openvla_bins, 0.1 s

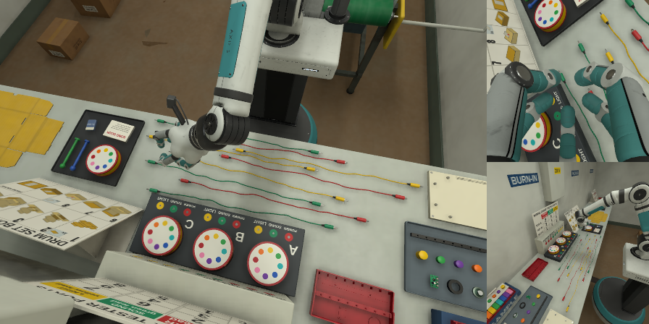R -192 -35 674, -64 14 75, 73 42 54, 35, tips 0 -26 147, 25 -8 147, 15 21 147, -15 21 146, -24 -8 147. Base. Camera 819, -6 -39 -92

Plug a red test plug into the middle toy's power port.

128 131 135 128 128 128 58 128 128 128 128 128 128 128 128 128 128 128 128 128 128 128 128 128 128
